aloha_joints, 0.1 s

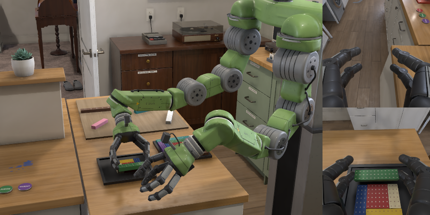R joints -12 24 43 32 86 -104 46, 613 119 959, -1 82 -58, 100 1 0, 86, tips 18 -51 147, 18 51 147, -18 52 147, -18 -52 147. L joints 30 -11 65 70 51 -88 90, 632 399 1037, 82 0 -58, 0 -100 0, 58, tips 18 37 147, 18 -37 147, -18 -37 147, -18 38 147. Torso joints 695. Base. Camera 855 1367 1641, -25 -90 -36, -96 27 0
[0.527, -0.200, 1.133, 1.221, 0.890, -1.535, 1.569, 0.46, 0.018, 0.037, 0.147, 0.018, -0.037, 0.147, -0.018, -0.037, 0.147, -0.018, 0.038, 0.147, -0.205, 0.414, 0.750, 0.563, 1.501, -1.812, 0.807, 0.68, 0.018, -0.051, 0.147, 0.018, 0.051, 0.147, -0.018, 0.052, 0.147, -0.018, -0.052, 0.147, 0.695, 0.000, 0.000, 0.000]

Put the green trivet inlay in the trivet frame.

[0.527, -0.200, 1.133, 1.221, 0.890, -1.535, 1.569, 0.46, 0.018, 0.037, 0.147, 0.018, -0.037, 0.147, -0.018, -0.036, 0.146, -0.018, 0.038, 0.147, -0.202, 0.412, 0.751, 0.564, 1.503, -1.815, 0.807, 0.68, 0.018, -0.051, 0.147, 0.018, 0.051, 0.147, -0.018, 0.041, 0.147, -0.018, -0.042, 0.147, 0.695, 0.000, 0.000, 0.000]
